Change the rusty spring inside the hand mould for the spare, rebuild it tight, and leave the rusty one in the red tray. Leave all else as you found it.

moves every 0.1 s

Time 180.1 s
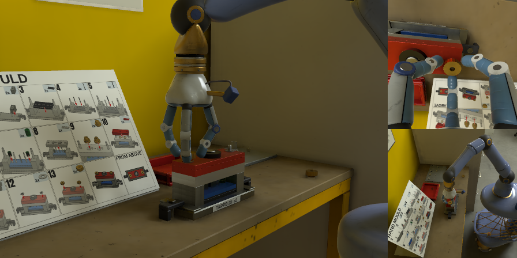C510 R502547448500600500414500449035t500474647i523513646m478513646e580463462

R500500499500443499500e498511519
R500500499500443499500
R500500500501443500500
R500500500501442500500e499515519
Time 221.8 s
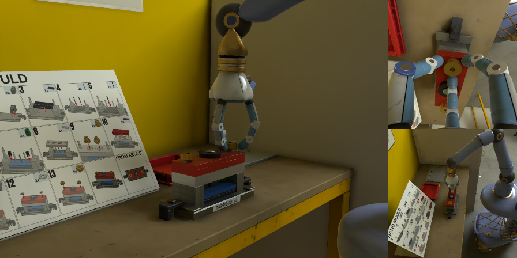C510 R524548473500600500554500416036t500474647i523513647m478513647e597453455

R501500501500455500500
R501500500500479500500
hold
hold
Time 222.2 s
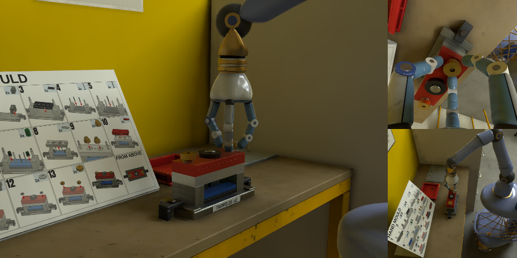C510 R524548473500600500576500435036t500474647i523513647m478513647e598454458

hold
R500499500500503500500t500505500i495497500m505497500
R500499500500505500500
R500500500500506500500t500505500i494497500m505497500
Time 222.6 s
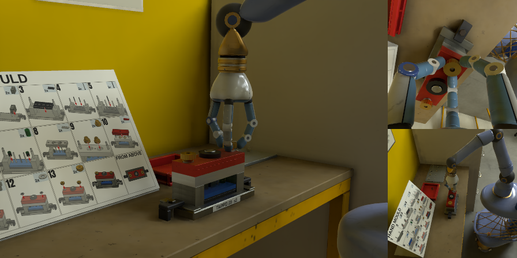C510 R524547473500600500573500432028t500478647i519510647m481511647e598453457

R500500500500510500500t500505500i494497500m502499500
R500500500500519500500t500503499i496498498m504498498
R500500500500529500500t500507497i491495495m509494495
R500501500500540500500t500508496i489494494m511492494
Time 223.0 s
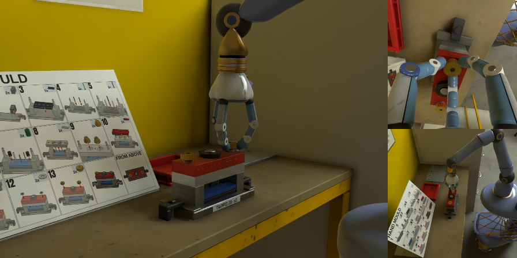C510 R524548473500600500544500410025t500480647i518509647m482511647e597453456

R500500500500549500500t500509496i488494494
R500499500499554500500t500509495i487494493m512492494
R500500500499555500500t500511495i485493492m514491493
R500500500500555500500i486493493
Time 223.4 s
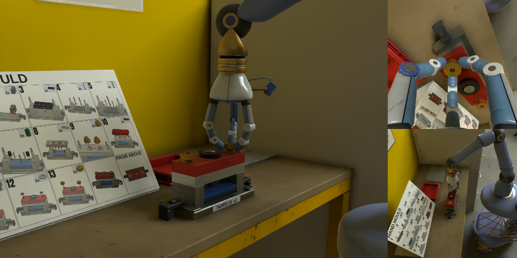C510 R524548473500600499465500406024t500480646i517510646m483510646e596452452

R500499500500555500500t500510496
R500499500500555500500m513491493
R500499500500554500500
R500499500499555500500
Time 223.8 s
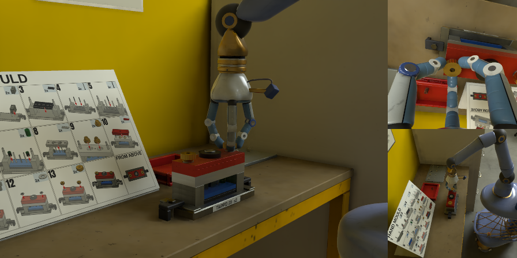C510 R524548473500600500407500463024t500480646i517509646m482510646e594451448

R500500500499555500500
R500500500500555500500
R500499500500554500500
R500499500500554500500
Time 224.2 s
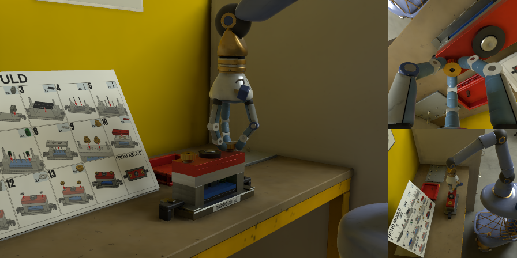C510 R524548473501600499410501544024t500480646i517509646m483510646e593451446

R500500500500555500500
R500500500500555501500
R500499500500555501500
R500499500500555500500
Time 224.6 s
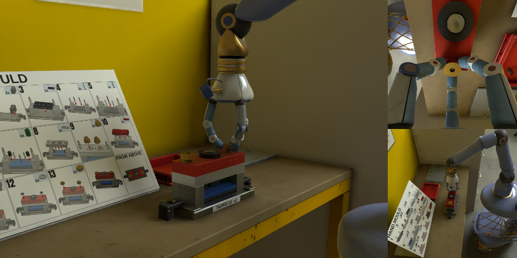C510 R524548473500600500474500596024t500480646i517509646m482510646e592451444

R500499500500554500500
R500499500500554501500
R500500500500555501500
R500500500499555500500
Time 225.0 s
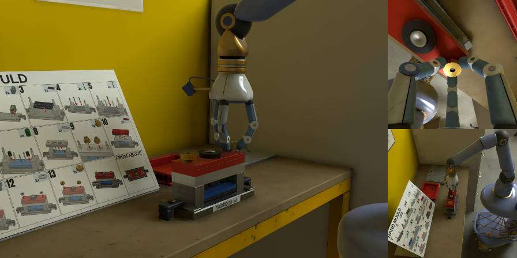C510 R524548473500600500554500584024t500480646i517509646m482510646e591451442

R500499500499555500500
R500499500500554500500
R500500500500554500500
R500500499500555500500
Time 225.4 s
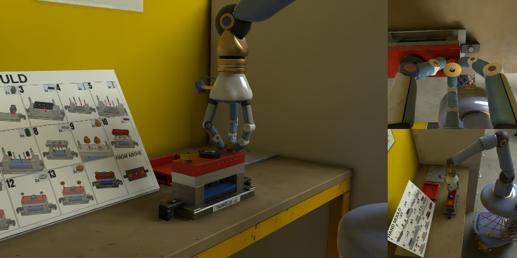C510 R524548473500600499599500517024t500480646i517510646m482510646e590451440

R500499499500551500500e500500499
R500499500500531500500
R500499500500511500500
Rt500509496i488494495m511493495
